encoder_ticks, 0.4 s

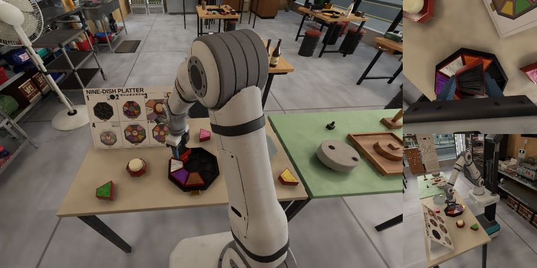R joints -20 24 115 0 41 -38, 502 163 896, 0 0 -100, 85 -52 0, 55. Torso joints 452. Base. Camera 4 138 1486, 70 -10 -70, -14 -99 0
1817,2322,3351,2047,2516,1612,55,452,0,0,2048

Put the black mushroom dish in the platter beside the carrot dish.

1855,2333,3333,2041,2526,1384,45,452,0,0,2048
